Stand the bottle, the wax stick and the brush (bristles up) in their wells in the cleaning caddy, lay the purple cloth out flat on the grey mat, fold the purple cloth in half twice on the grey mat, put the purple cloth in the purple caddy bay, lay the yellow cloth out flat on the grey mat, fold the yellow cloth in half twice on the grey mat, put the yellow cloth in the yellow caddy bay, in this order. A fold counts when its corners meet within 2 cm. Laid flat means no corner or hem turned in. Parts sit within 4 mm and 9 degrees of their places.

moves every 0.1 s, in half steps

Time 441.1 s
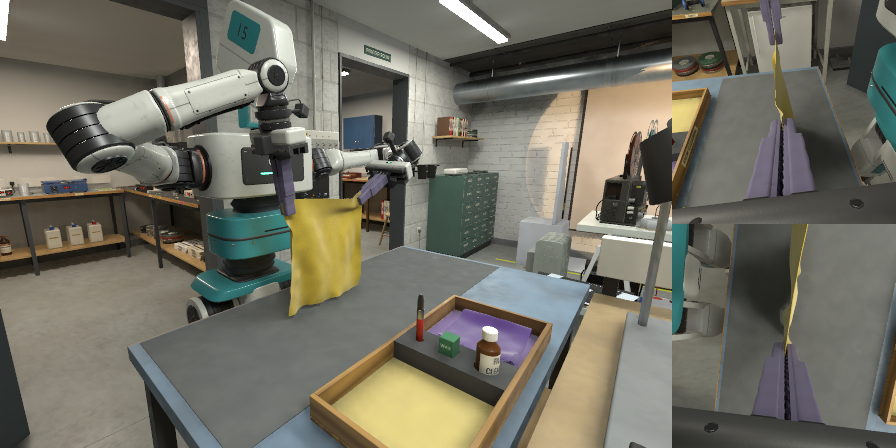C512 R475529423508598516572506430002e412491374 L515528464437547438428495569002e548499581

R473492527 L472492529497502497500
R472494529498500499500 L470494527497500497500
R472496529498500499500 L470494527
R472496529500500497500 L472494529498502499500
R473496527500500497500 L473494527
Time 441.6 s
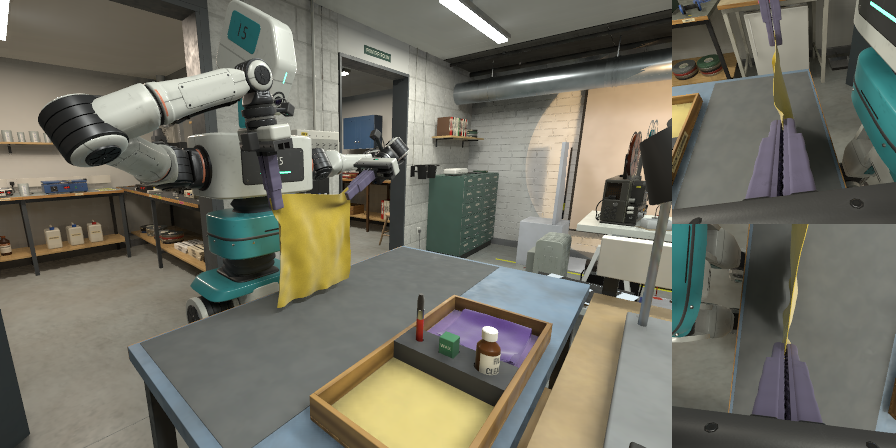C512 R467527431511598514571502430002e409489374 L507525472438547437428498569002e542505589

R477498522498500499500 L475496524498500499500
R480500518 L480500518498500499500
R487502513 L488504511
R492506506 L495506506
R497508500 L499508502
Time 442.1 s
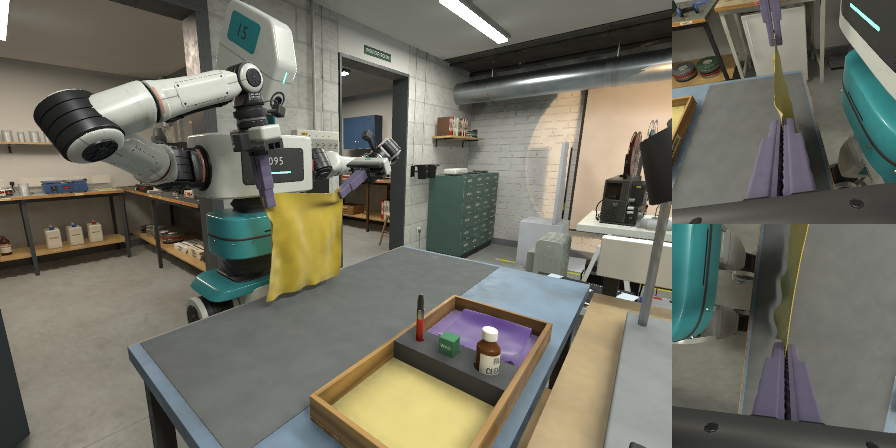C512 R462527436512599513571501430002e408488375 L502526477439547436428499569002e538508593

R503510497 L501510498
R507510495502498501500 L505510494502500501500
R508512494 L509512492
R510512490502500501500 L510512490503500503500
R512514489503500503500e498506499 L512512492
